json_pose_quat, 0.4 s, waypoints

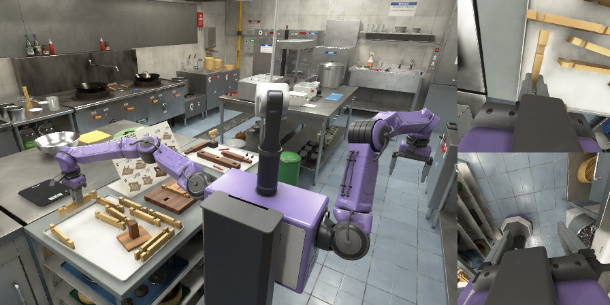R 528 -363 298, 0 0 -100, 0 -100 0, 94. L -77 815 90, 0 1 -100, 3 -100 -1, 11. Base. Camera -628 -271 805, 78 47 -42, 52 -85 2
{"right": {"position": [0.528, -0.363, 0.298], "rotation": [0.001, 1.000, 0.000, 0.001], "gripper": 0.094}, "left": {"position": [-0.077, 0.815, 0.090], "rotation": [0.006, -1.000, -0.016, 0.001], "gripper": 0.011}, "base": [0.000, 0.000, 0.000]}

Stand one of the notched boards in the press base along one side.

{"right": {"rotation": [0.000, 1.000, 0.000, 0.000]}, "left": {"position": [0.028, 0.705, 0.103], "rotation": [0.001, -1.000, -0.012, 0.000], "gripper": 0.000}}
